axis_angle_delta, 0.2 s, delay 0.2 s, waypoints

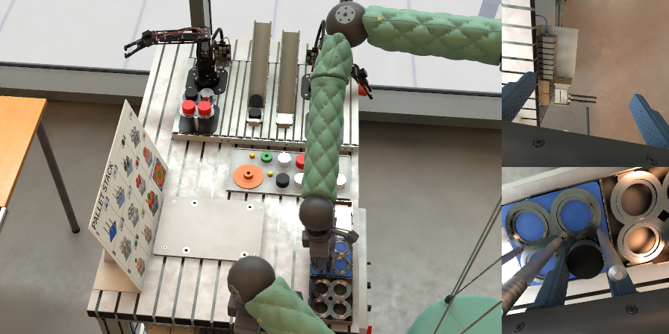R 582 124 20, -14 -2 -99, -10 99 0, 39. L 698 483 276, 0 0 -100, 0 100 0, 110. Base. Camera 566 1105 1601, 13 -61 -78, -98 -20 0

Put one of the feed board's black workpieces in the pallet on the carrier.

right position: 0.0 0.0 -0.4; rotation: 0.73 -0.68 -0.06 0.2; gripper: 5.3
left position: 0.0 0.0 0.0; rotation: 0.69 -0.72 -0.03 0.1
base: 0.0 0.1 0.0
